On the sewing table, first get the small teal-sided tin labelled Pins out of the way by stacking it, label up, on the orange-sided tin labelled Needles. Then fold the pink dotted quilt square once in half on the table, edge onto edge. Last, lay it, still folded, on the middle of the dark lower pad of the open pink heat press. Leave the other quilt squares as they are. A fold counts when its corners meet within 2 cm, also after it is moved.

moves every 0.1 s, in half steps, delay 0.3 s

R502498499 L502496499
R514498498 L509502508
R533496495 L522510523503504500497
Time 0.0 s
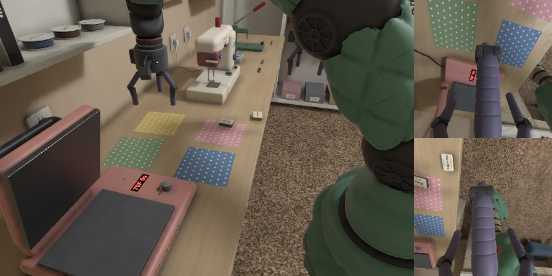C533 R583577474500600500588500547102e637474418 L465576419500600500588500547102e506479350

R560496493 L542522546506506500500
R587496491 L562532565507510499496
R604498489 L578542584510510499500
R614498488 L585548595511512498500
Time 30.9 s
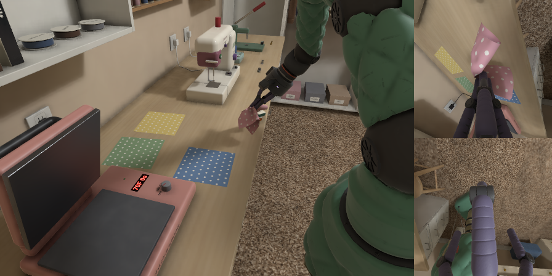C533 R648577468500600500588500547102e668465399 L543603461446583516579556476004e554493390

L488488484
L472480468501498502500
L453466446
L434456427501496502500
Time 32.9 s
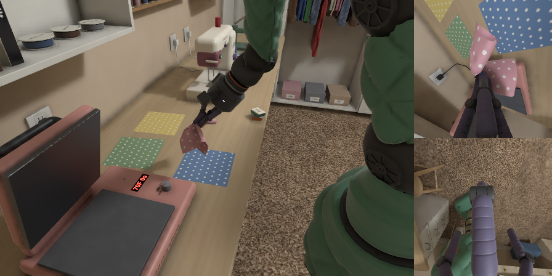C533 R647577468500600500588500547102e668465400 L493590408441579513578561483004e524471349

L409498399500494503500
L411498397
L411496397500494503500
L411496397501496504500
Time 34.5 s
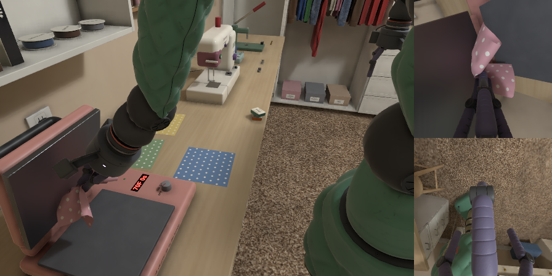C533 R647576468500600500588500547102e668465400 L439589350435575509575566491004e515471312

hold
hold
hold
hold
L503496500
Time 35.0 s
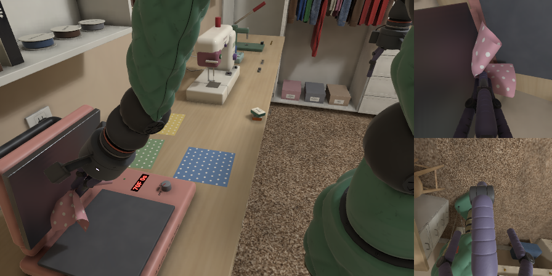C533 R647576468500600500588500547102e668465400 L437589347435575508575566491004e515471312

L504496502
hold
hold
hold
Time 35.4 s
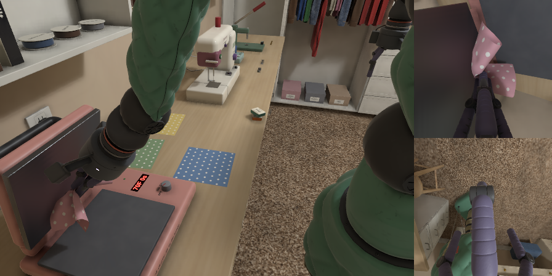C533 R647576468500600500588500547102e668465400 L437589348435575508575566491004e515471312

hold
hold
hold
hold
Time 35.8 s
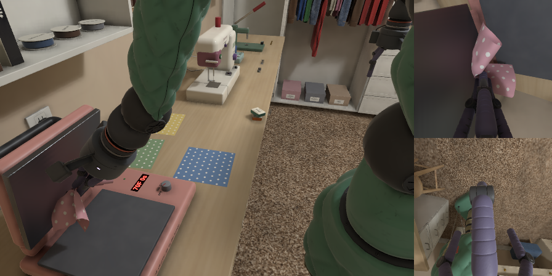C533 R647576468500600500588500547102e668465400 L437589348435575508575566491004e515471312

hold
hold
hold
hold
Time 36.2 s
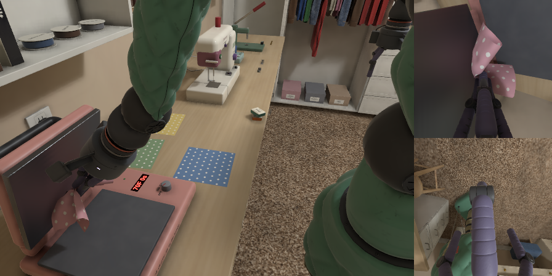C533 R647576468500600500588500547102e668465400 L437589348435575508575566491004e515471312

hold
hold
hold
hold
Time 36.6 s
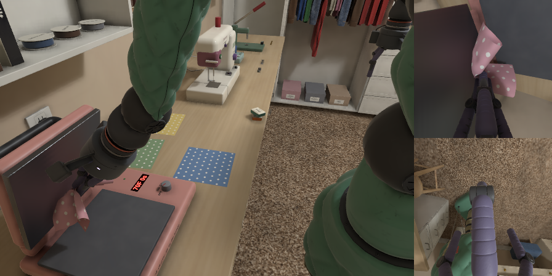C533 R647576468500600500588500547102e668465400 L437589348435575508575566491004e515471312

hold
hold
hold
hold
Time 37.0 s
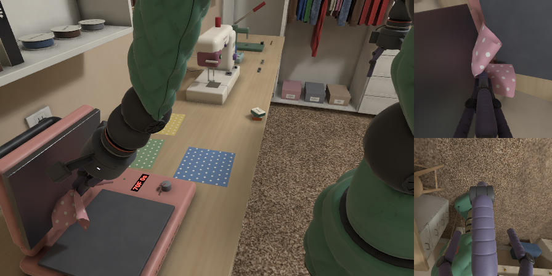C533 R647576468500600500588500547102e668465400 L437589348435575508575566491004e515471312

hold
hold
hold
hold
hold
